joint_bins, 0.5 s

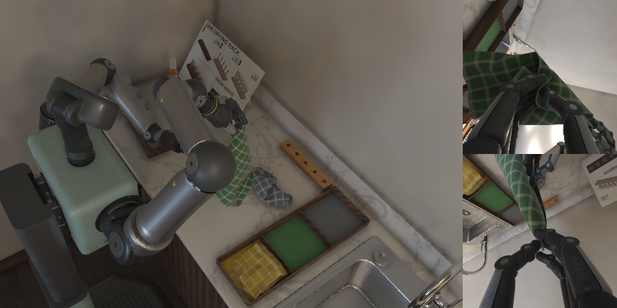R joints 157 22 -107 121 -75 19 122, 492 -81 1366, 64 -6 -76, 36 90 24, 0, tips 0 -7 145, 23 -1 145, 0 11 150, -23 -1 145. L joints 73 48 -117 119 38 1 -88, 514 -34 1128, 45 -89 11, 41 32 85, 0, tips 0 6 146, 23 2 145, 0 -11 148, -23 0 145. Torso joints 809. Base. Camera -118 -777 2320, 42 49 -76, 81 -58 8

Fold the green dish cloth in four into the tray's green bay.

127 134 127 130 131 127 115 0 128 128 128 128 128 128 128 128 128 128 128 128 137 133 125 134 119 121 133 0 128 128 128 128 128 128 128 128 128 128 128 128 128 128 128 128
